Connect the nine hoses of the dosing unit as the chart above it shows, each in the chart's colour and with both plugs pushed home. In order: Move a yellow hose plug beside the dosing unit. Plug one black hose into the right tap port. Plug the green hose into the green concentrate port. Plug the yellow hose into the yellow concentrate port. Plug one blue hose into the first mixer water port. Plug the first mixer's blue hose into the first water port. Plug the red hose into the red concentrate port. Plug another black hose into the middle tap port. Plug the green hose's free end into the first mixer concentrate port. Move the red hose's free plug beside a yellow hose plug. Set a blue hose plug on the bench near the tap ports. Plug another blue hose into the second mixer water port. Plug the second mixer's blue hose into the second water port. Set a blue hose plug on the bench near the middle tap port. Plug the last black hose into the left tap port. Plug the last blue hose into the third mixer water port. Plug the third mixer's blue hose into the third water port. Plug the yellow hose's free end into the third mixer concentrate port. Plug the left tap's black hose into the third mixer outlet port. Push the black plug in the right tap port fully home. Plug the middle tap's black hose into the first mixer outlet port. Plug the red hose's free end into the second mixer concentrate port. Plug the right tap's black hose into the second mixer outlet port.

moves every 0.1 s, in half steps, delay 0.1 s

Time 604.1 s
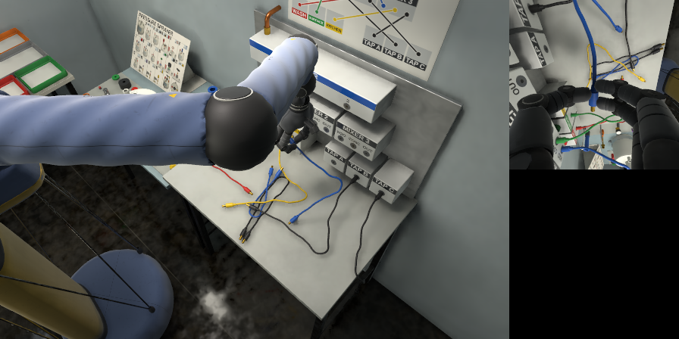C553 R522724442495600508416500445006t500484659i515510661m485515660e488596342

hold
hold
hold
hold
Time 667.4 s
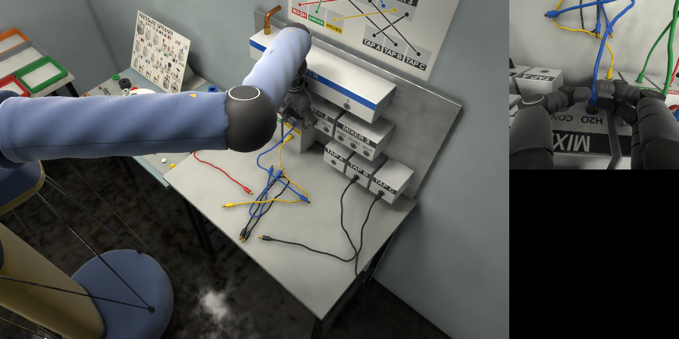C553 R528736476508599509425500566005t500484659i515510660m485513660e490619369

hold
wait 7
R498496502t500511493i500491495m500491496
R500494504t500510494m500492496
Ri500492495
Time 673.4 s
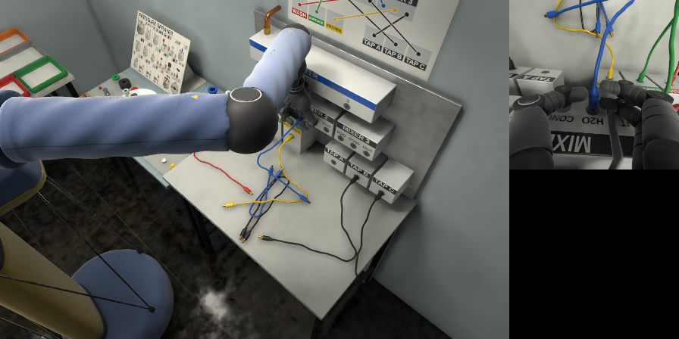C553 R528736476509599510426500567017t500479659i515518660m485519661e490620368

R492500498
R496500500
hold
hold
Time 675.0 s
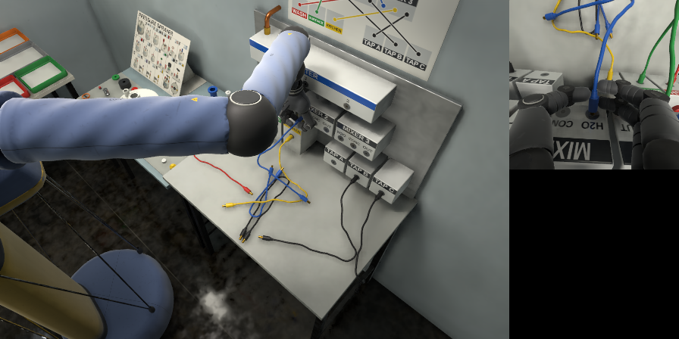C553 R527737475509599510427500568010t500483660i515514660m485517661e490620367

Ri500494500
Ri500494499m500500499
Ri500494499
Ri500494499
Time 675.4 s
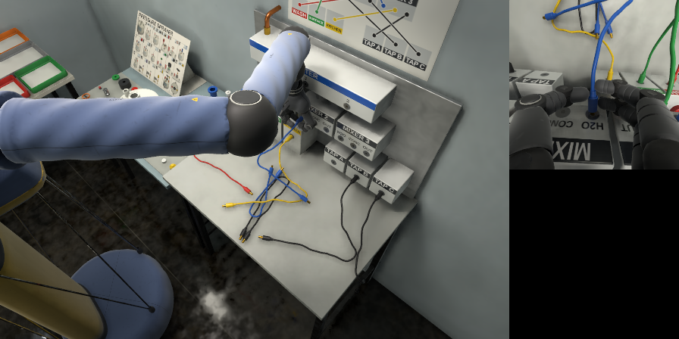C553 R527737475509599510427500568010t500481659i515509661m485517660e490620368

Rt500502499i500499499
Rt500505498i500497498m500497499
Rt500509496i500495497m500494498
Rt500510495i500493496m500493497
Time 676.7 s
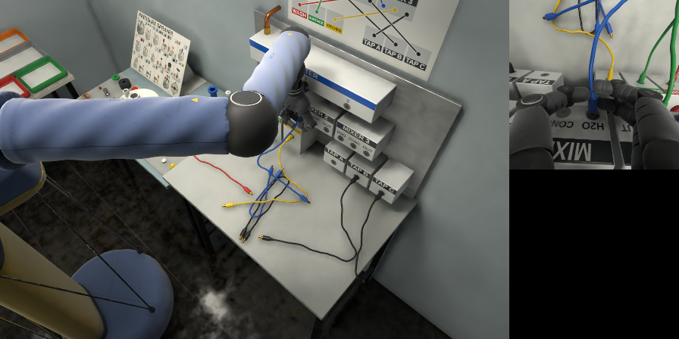C553 R527737475509599510427500568005t500483659i515506660m485515660e490621367

hold
R500494506
R502492508
R502492510
R504492510
hold
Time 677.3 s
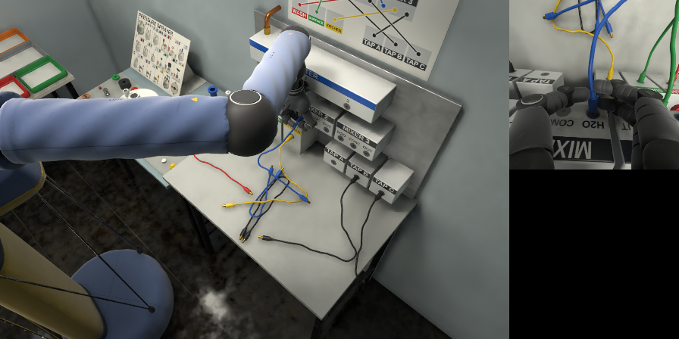C553 R528737476509599510427500568005t500483659i515506660m485515660e490620368

R504492510
hold
R504492510
hold
R506492512
hold
R504492510
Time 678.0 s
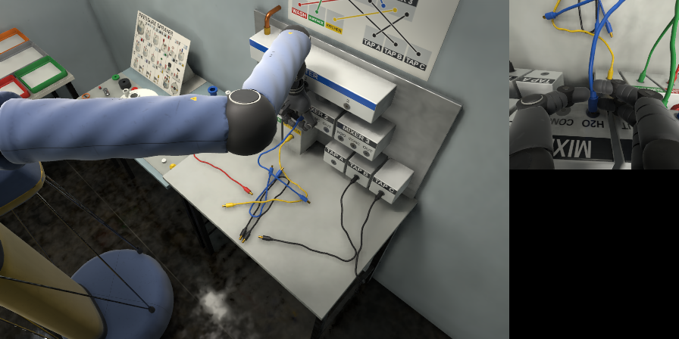C553 R528737476509599510427500568005t500483659i515507660m485515660e490621369

hold
R506492512
hold
R504492510
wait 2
R506492512
hold
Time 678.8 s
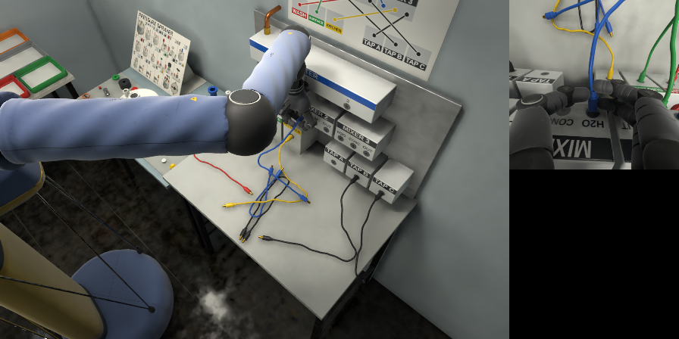C553 R528737476509599510427500568005t500483659i515507660m485515660e490621369

hold
R504492510
R502492510500502500500
R502492510500504500500
R502490510500504500500
R502490510500504498500
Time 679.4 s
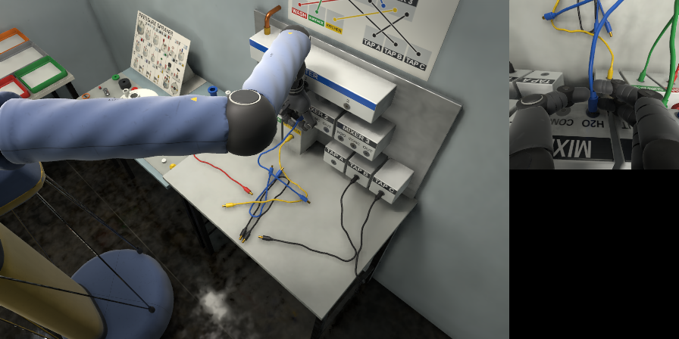C553 R528737476509599510428500570005t500483659i515506660m485515660e490621369

R502492508500504498500
R500492508500504500500
R500492508500504500500
R502492508500504500500
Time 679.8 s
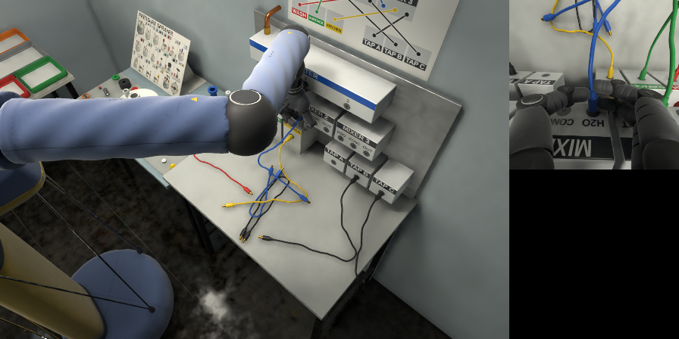C553 R528737476510599509431500572005t500483659i515506660m485515660e490621369

R502492508
hold
hold
hold
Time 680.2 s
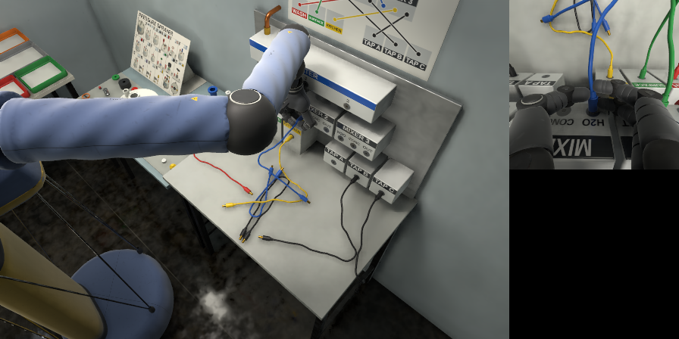C553 R528737476510599509432500573005t500483659i515506660m485515660e490621369

R504492508
hold
hold
hold
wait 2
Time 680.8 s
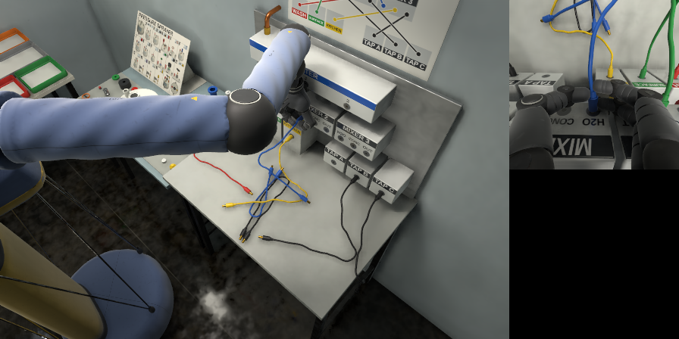C553 R528736476510599509432500573005t500483659i515506660m485515660e490621369

hold
hold
hold
hold
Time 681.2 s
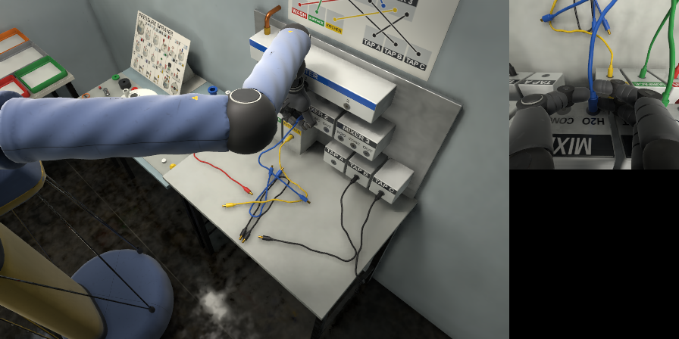C553 R528736477510599509432500573005t500483659i515506660m485515660e490621370

hold
hold
hold
hold
hold
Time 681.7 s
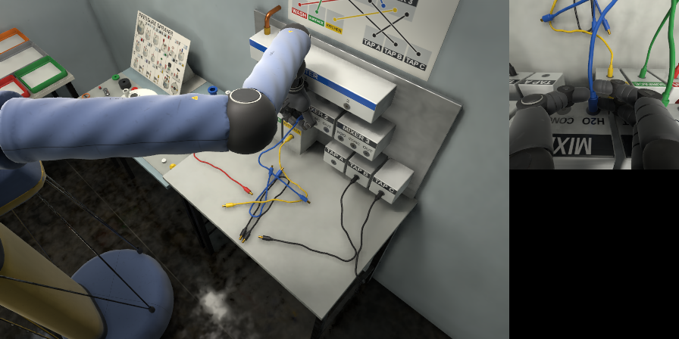C553 R528736477510599509432500573005t500483659i515506660m485515660e490621370

hold
hold
hold
hold
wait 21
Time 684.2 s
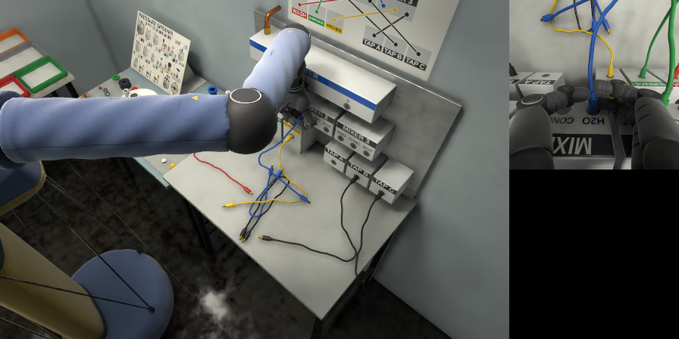C553 R528736477510599509432500573005t500483659i515506659m485515660e490621370

hold
hold
R502494508
R504494510
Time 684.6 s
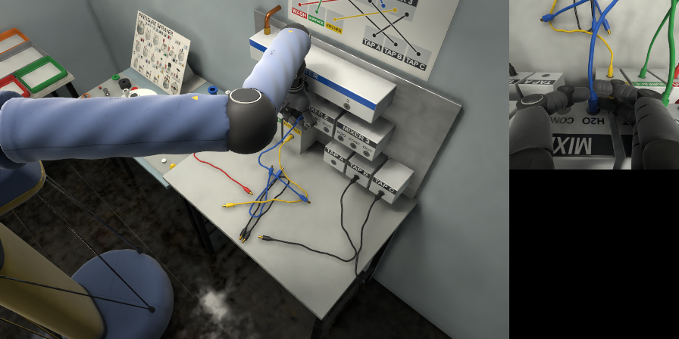C553 R528736477510599509432500573005t500483659i515506659m485515660e490621370

hold
R504494508
R504494510
R504494510500502500500
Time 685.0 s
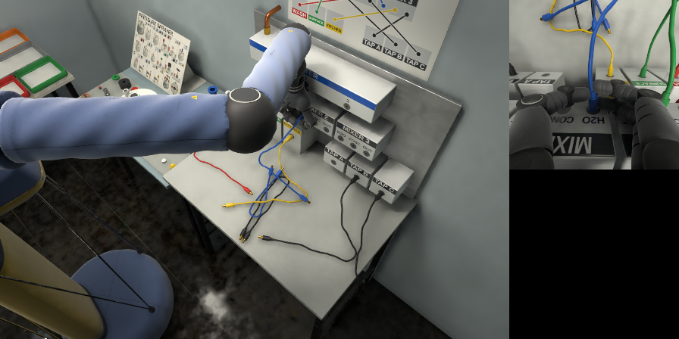C553 R528736477510599509432500573005t500483659i515506659m485515660e489621370

R506494510
hold
R506494512
hold
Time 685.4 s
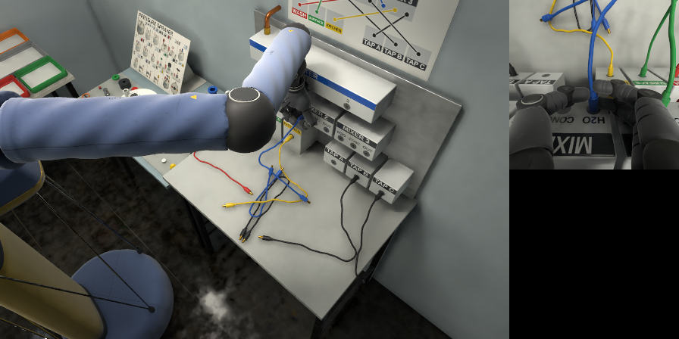C553 R529736477510599509433500574005t500483659i515506659m485515660e489621371

hold
R506494510
hold
hold
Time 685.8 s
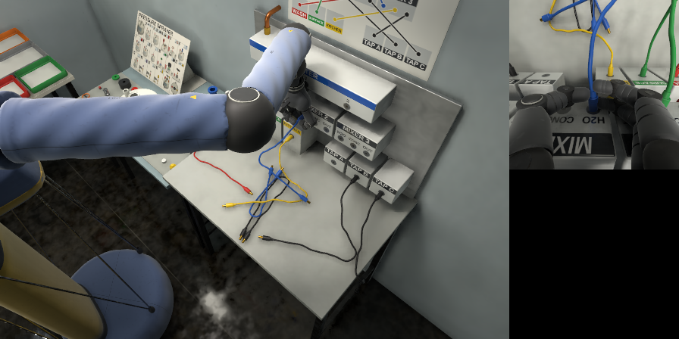C553 R529736477510599509433500574005t500483659i515506659m485515660e489621371

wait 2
R500496504
R502494508
R502494506
R500494506
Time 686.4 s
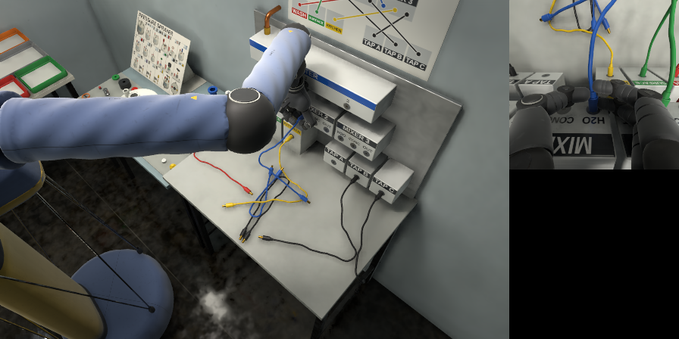C553 R528737477510599509433500574005t500483659i515506659m485515660e489621371

R498494504
R496494502
R496492502
R494492500
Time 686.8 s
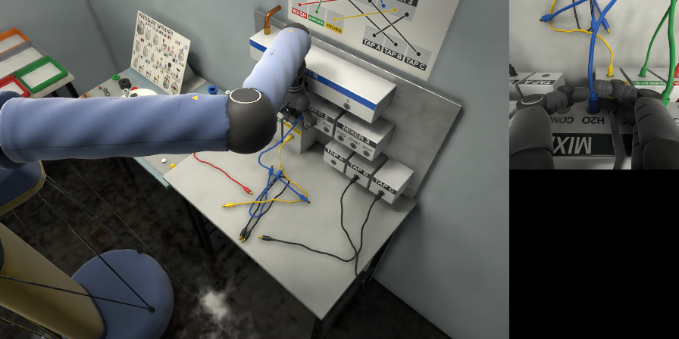C553 R528736477510599509433500574005t500483659i515506659m485515660e490621370

hold
hold
Ri500491496m500490495
hold
hold
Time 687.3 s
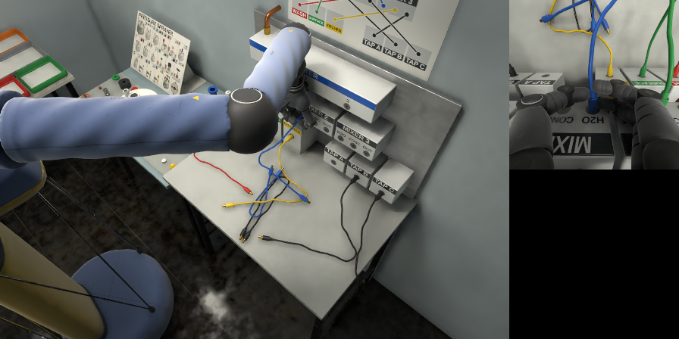C553 R528736477509599509433500574005t500483659i515505659m485515660e490621370

R496496500t500514492
Ri500491495
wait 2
Rt500513493i500492496
Rt500507496i500500499m500496497
Rt500498499i500511501m500503499
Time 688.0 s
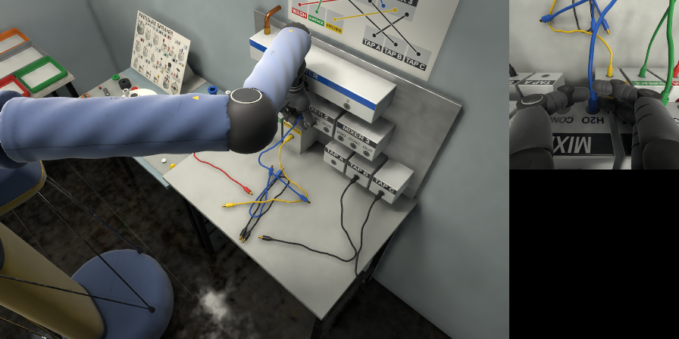C553 R528736477509599509433500574005t500483659i515505659m485515660e490621370

Rt500494501i500514501m500507500
Rt500494500i500515501m500507500
Rt500495500i500509501
Rt500499499i500504500m500502500
